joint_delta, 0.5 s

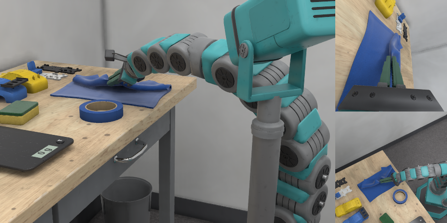R joints -24 -2 -9 23 3 11 143, 576 262 942, 86 21 -47, 51 -47 72, 4. Torso joints 215. Camera -732 643 1325, 87 -37 -33, -39 -92 0

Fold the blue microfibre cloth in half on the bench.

R467499505499477510550496 T499
